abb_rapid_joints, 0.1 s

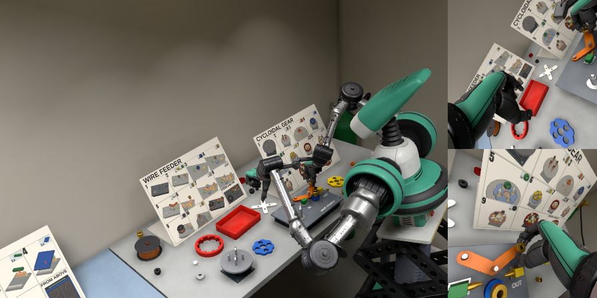R joints 125 14 -107 119 83 -100 145, 408 -15 76, 0 1 -100, 71 -70 0, 19, tips 13 30 124, 24 63 126, 6 64 125, -10 43 56, -22 42 51. L joints 28 69 16 125 87 -85 -8, 455 306 206, 17 5 -98, -76 64 -10, 33, tips 15 -14 124, 15 -79 126, 7 -44 74, -10 -41 66, -21 -39 59. Torso joints 179. Base. Camera -353 1464 1169, 56 -68 -48, -81 -58 -12
T_ROB_R: MoveAbsJ [124.9,14.4,-107.2,119.0,83.1,-100.0,145.1], vmax, fine, tool0;
T_ROB_R: g_MoveTo 19.2;
T_ROB_R: Set_thumb [13.3,29.6,124.0];
T_ROB_R: Set_index [23.5,63.5,125.6];
T_ROB_R: Set_middle [6.0,64.0,124.9];
T_ROB_R: Set_ring [-10.4,43.3,55.5];
T_ROB_R: Set_little [-21.9,41.8,51.0];
T_ROB_L: MoveAbsJ [28.5,68.7,16.0,124.6,87.4,-85.5,-8.4], vmax, fine, tool0;
T_ROB_L: g_MoveTo 32.8;
T_ROB_L: Set_thumb [14.7,-13.7,124.1];
T_ROB_L: Set_index [14.7,-79.4,125.8];
T_ROB_L: Set_middle [6.6,-43.6,73.8];
T_ROB_L: Set_ring [-9.8,-40.5,65.7];
T_ROB_L: Set_little [-21.0,-38.7,59.3];
Set_torso [179.4];
Set_base [0.0,0.0,0.0];

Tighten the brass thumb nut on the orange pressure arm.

T_ROB_R: MoveAbsJ [128.2,21.8,-109.4,128.0,73.2,-89.0,126.0], vmax, fine, tool0;
T_ROB_R: g_MoveTo 21.8;
T_ROB_R: Set_thumb [13.5,28.5,124.0];
T_ROB_R: Set_index [23.6,64.9,125.6];
T_ROB_R: Set_middle [6.0,65.3,124.8];
T_ROB_R: Set_ring [-10.6,42.9,55.6];
T_ROB_R: Set_little [-21.1,41.0,51.7];
T_ROB_L: MoveAbsJ [29.1,69.0,15.7,124.6,87.7,-85.4,-8.1], vmax, fine, tool0;
T_ROB_L: g_MoveTo 33.3;
T_ROB_L: Set_thumb [14.7,-13.4,124.9];
T_ROB_L: Set_index [14.8,-79.6,125.8];
T_ROB_L: Set_middle [6.6,-44.2,73.1];
T_ROB_L: Set_ring [-9.9,-40.6,65.8];
T_ROB_L: Set_little [-20.7,-38.6,59.3];
Set_torso [177.8];
Set_base [-0.1,0.1,0.0];
